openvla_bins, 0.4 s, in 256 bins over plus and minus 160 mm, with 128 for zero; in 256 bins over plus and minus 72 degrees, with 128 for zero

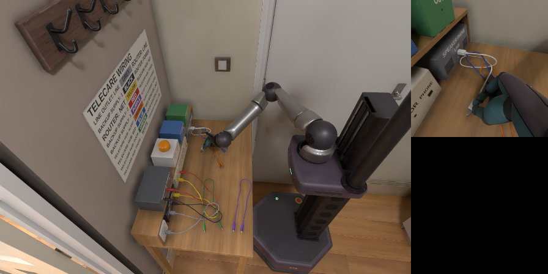R -6 58 1332, -50 60 63, 18 -64 75, 0, tips 15 40 124, 19 51 125, 6 43 67, -10 41 59, -21 40 53. Base. Camera 1845, -6 -68 -73

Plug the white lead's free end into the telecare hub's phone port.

126 126 126 122 96 94 18 127 121 129 126 138 129 128 128 132 128 127 131 128 128 130 128 128 128
